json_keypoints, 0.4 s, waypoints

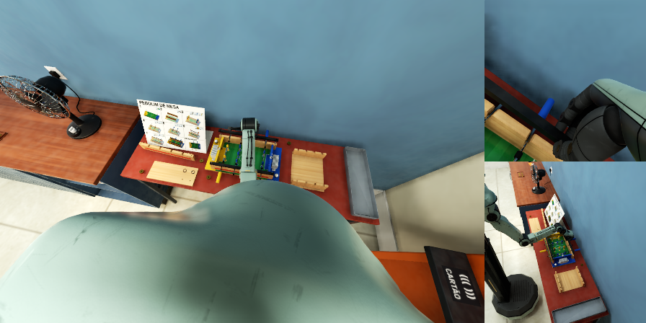R 689 203 129, 0 0 -100, 99 16 0, 10, tips 19 42 149, 30 71 150, 7 71 150, -13 52 67. Base. Head 20 62. Camera 91 22 945, 44 16 -88, 34 -94 0
{"arm": {"points": [689.1, 202.5, 249.5, 674.1, 200.1, 129.5, 704.0, 205.0, 129.5], "thumb": [19.4, 41.7, 148.5], "index": [30.1, 71.2, 149.6], "middle": [7.3, 70.9, 149.8], "ring": [-13.3, 51.9, 67.0]}, "base": [0.0, 0.0, 0.000], "head": [0.350, 1.083]}

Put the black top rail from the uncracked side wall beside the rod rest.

{"arm": {"points": [662.0, 158.1, 287.0, 652.4, 156.6, 167.0, 672.2, 159.8, 167.0], "thumb": [21.7, 63.4, 140.8], "index": [28.7, 61.7, 146.1], "middle": [7.3, 60.9, 145.2], "ring": [-13.3, 52.0, 67.0]}}
